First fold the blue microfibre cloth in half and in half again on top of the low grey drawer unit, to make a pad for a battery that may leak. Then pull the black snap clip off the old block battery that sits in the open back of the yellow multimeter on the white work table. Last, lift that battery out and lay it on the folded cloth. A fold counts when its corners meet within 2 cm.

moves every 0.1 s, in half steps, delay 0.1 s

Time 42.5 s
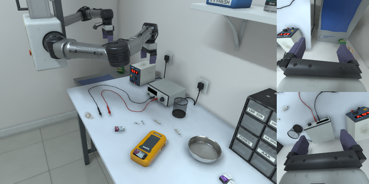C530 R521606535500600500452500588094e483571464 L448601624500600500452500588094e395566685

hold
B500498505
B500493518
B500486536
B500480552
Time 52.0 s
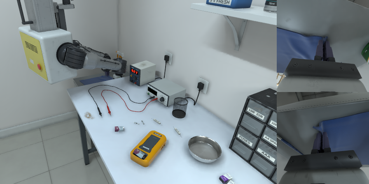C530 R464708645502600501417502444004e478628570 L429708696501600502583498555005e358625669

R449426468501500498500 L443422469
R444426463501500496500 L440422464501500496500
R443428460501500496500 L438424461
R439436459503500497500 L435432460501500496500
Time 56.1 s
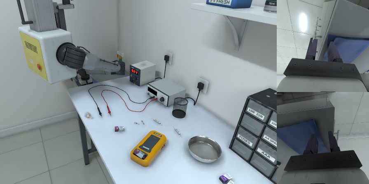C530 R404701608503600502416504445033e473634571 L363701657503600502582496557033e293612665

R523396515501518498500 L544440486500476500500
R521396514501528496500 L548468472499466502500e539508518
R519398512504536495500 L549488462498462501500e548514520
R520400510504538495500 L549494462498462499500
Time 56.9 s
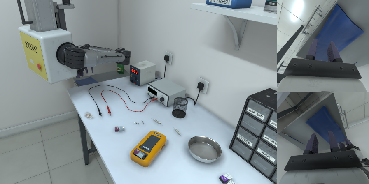C530 R413659612510599504401510489033e482612573 L382692644501600502544497590033e309618671

R550424479502538499500 L549496462498462499500
R557432469502538499500e546452463 L549494462498462499500
R567444457500538500500e557452448 L546494463500462500500
R578452446499536502500e567458428 L546494463500462500497
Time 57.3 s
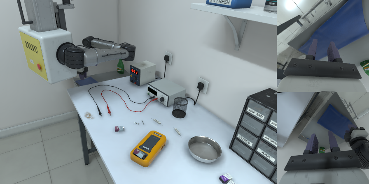C530 R425644606511599503402510517033e492602566 L392690636501600502518498598033e321623671

R583466437501534502500e569450414 L547496462498462499500
R585474431501532502500e568456401 L549496462498462499497
R585478429499530504500e563476391 L546496463499462502500e560524495
R585480431498528506500e555490383 L546494463499462502500e561520491
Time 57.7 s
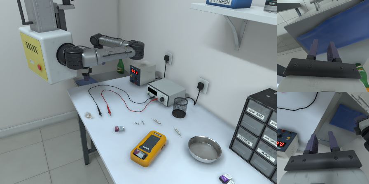C530 R442638592509600501409508540033e506595545 L401689628500600501490499599030e333630671

R585480431501530504500 L546494463498462499500
R585482429501530504503 L547496462498462499500
R583480429501530504500 L547494462500460500500
R583480430499530504500 L546494463500462500500
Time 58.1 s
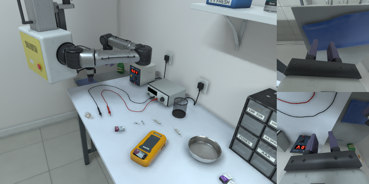C530 R458634579506600501418504556033e513594525 L410688621500600500466500594030e342633668

R585478431499530502500 L543494467500466500500
R584478433501530504500 L538496471498470499500
R585480431501528504500 L530498477498476499500
R585480431499528504500 L519498485500484500500
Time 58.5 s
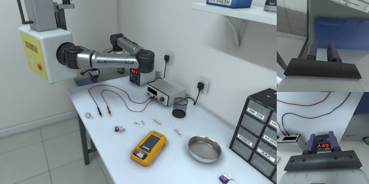C530 R478629562502600500433501575036e514592490 L419687614500600500443500582030e354639663

R577482435499528502500 L509498492500492500500
R568484445501524502500
R552488459501518502500
R533492472499512502500
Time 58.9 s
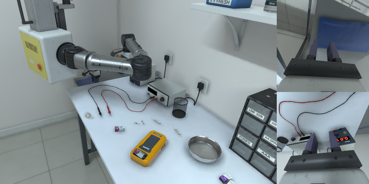C530 R492625550500600501447499585036e509592471 L420687613500600500440500580030e355640663

R518496487
hold
hold
R498500501500502500500
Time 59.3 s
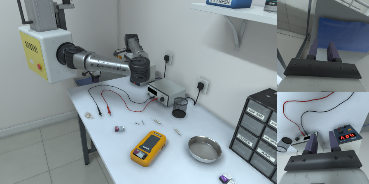C530 R494625549500600500449500586036e508592469 L420687613500600500440500580030e355640663

hold
R500500500
L502502501
L505514504
L508530507
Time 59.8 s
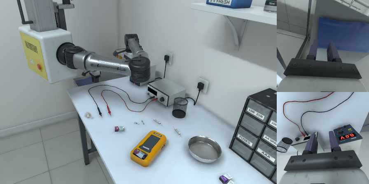C530 R494625549500600500450499587036e508592469 L421687613500600500440500580030e355640662

L513552512500498500500e500512494
L516568517
L518572518
L516566515
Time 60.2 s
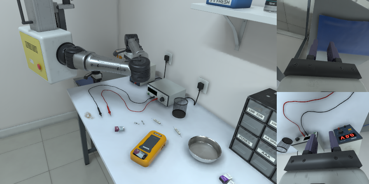C530 R494625549500600500450499587036e508592469 L423697616500600500439500579030e356643661

L512556510
L505544504
L501534502
L499528502500498500494
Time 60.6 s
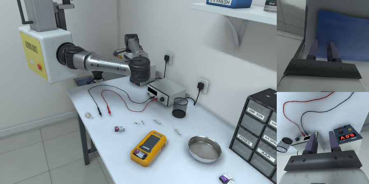C530 R494625549500600500450499587036e508592469 L426710618500600500439500579030e356648657

L500518500
L500510500501500498490
L500510500500500500490
L499510498500500500490
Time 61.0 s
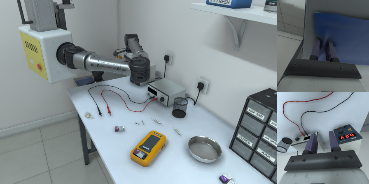C530 R494625549500600500450499587036e508592469 L426712618500600500439500579017e356649657

L499512498
L497514497500500500494
hold
L497516495500500500495
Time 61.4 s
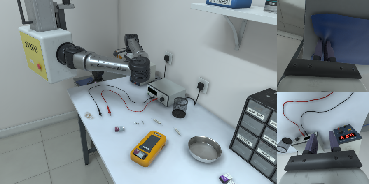C530 R494625549500600500450499587036e508592469 L426712618500600500439500579010e356649657

L497514497500500500495
hold
L497512495
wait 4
L491500504496500499500
L483488514
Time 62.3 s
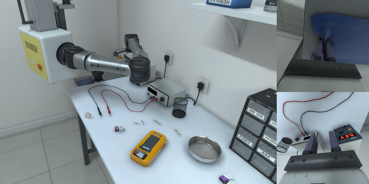C530 R494625549500600500450499587036e508592469 L426712618500600500439500579008e355648657

L473468528495500496500e461474528
L466448538493500494500e448462537
Re500492500 L463436548490500491500e437454538
L461432549490500493500
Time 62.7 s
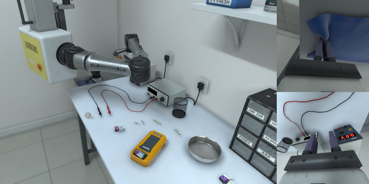C530 R494625549500600500450499587036e508592469 L420704624504600496439506579008e345642664

L461430549490500493500
L459434548490500493500
L458440552488500490500
L455452555487500488500
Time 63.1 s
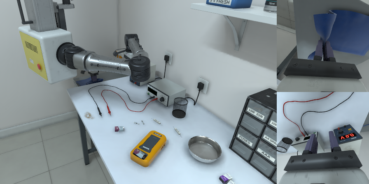C530 R494625549500600500450499587036e508591469 L412690635510599489439515578008e329632669

L453476555485498487500
L455500554483498487500
L459522548483498487500
L464534546483498487500
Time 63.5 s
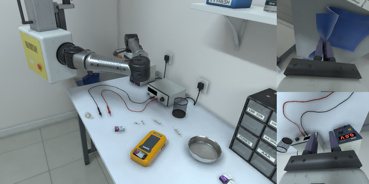C530 R494625549500600500450499587036e508591469 L402686646519596478441529575007e313627669

L464544544484498489500
L467546542485498487500
L467546540485498487500
L467546540485498487500
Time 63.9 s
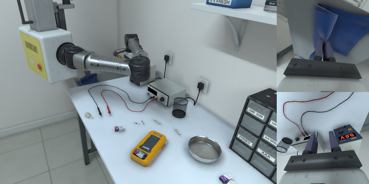C530 R494625549500600500450499587036e508591469 L396694654526591469443541571007e306627667

L467546540485498487500
L468544537484498489500
L475534530488498490500
L484524520492498493500
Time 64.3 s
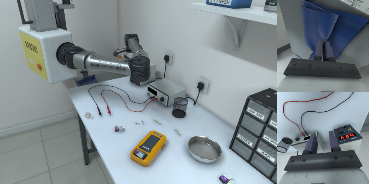C530 R494625549500600500450499587036e508591469 L389704664535584458446555564007e301630663

L493512510
L497504503
hold
hold
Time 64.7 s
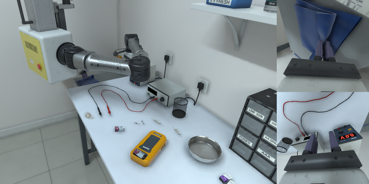C530 R494625549500600500450499587036e508591469 L387706666537582456447557562007e301631663

hold
L500500500500500500528
hold
hold
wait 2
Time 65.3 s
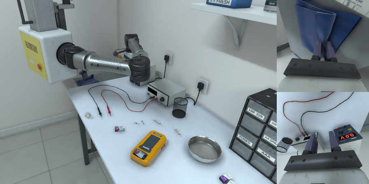C530 R494625549500600500450499587036e508591469 L387706666537582456447557562022e301631663

hold
hold
L496502505503500503500
L490502514508500507500e500486506
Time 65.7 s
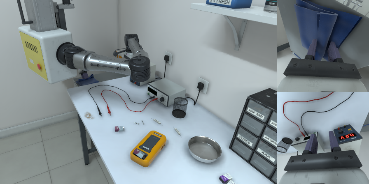C530 R494625549500600500450499587036e508591469 L387706666537582456447557562035e301630663

L479500523515500513500
L471500533522500517500
L466498538525500522500
L468490539526500524500
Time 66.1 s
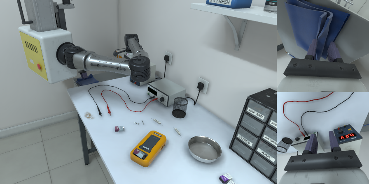C530 R494625549500600500450499587036e508591469 L382707671528590467442543569035e300626665

L481466524528500525500
L494438507530500525500
L508416494528502525500
L517406486527506522500
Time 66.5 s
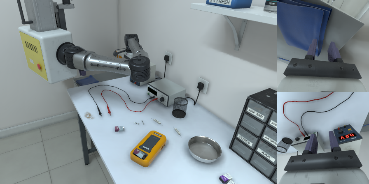C530 R494625549500600500450499587036e508591469 L379697675511598487436517575035e300620667

L530404477520510516500
L539406468514514510503
L547408462507518506500e540480520
L552412459501520502504e546478522
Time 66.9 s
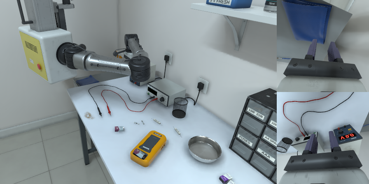C530 R494625549500600500450499587036e508591469 L385677670501600500442500581035e305616670

L554414457499520502500
L552414457498522501500
L553414455498522499500
L554414457500522500503
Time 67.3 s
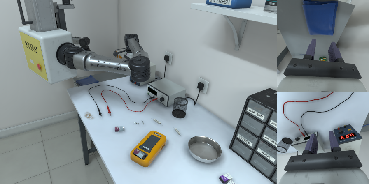C530 R494625549500600500450499587036e508591469 L396659661500600500455500589039e317612674

L554414457500520500500
L554414457498520499500
L549420460498520501500
L546426465499518502500
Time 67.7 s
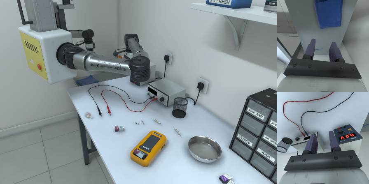C530 R494625549500600500450500587036e508591469 L407641652500600500469500595042e332606677

L535444473500514500500e553468503
L525462480500510500500e532464503
L512480489e518474501
hold
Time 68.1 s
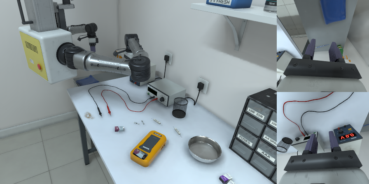C530 R494625549500600500450500587036e508591469 L414630646500600500478500597042e340600677

R500498500
hold
hold
R500494500e500490500 L500492500e500492500
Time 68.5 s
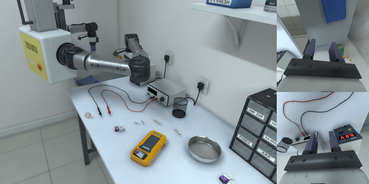C530 R494625549500600500450499587036e508591469 L414630646500600500477500597042e340600677

R500480500e500476500 L500478500e498478499
R500462500e500460500 L500462500e498462499
R500450500e500450500 L500452500e498452499
R500444500e500446500 L500444500e500446500
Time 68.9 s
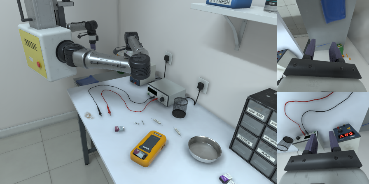C530 R494619549500600500450499587036e508584469 L414624646500600500478500597042e340593677

R500442500e501448502 L500442500e500446500
R500444500e501450502 L500444500e500448500
R500454500e500454500 L502454501e500454500
R500470500e500458500 L500468500e498462499
